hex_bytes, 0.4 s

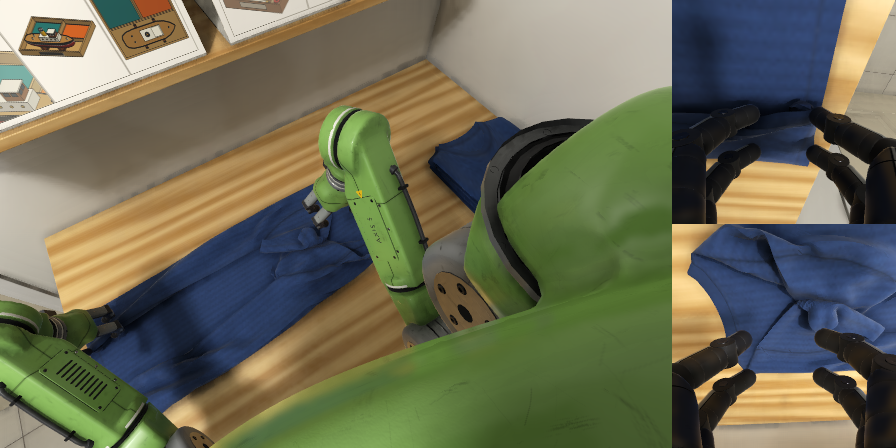R -2 563 332, -11 98 18, -86 0 -51, 49, tips 18 -33 147, 18 33 147, -18 33 146, -18 -33 146. L -484 677 100, -18 97 15, -77 -5 -64, 39, tips 18 27 147, 18 -28 147, -18 -28 147, -18 28 147. Base. Camera 1513, 0 89 46, 100 0 0

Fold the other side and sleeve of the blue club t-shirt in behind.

8008008008008008009A08008008008008008008008008008008008007B580F8266FB9B964BAFB800800800800800800800800800800800800800800800
